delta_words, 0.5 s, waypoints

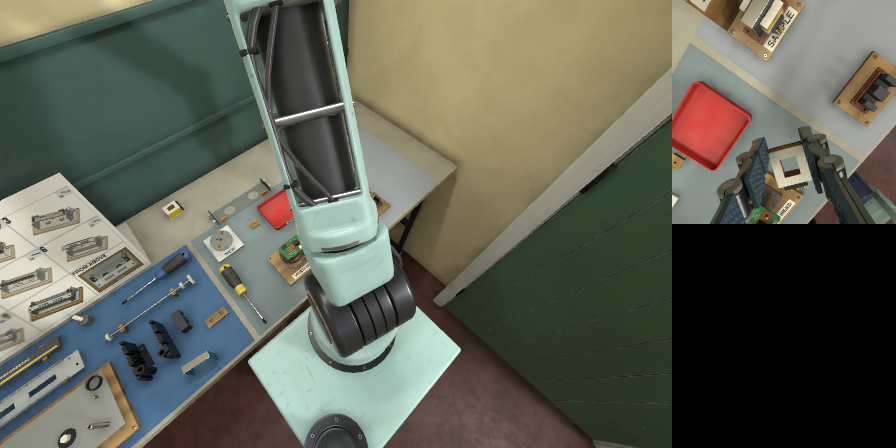R -37 596 499, 0 100 0, 100 0 6, 35. Base. Camera 745, 0 85 52, 100 0 0

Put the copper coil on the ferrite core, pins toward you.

R right 101 down 20 away 19 ccw 29 close 8 B500500500
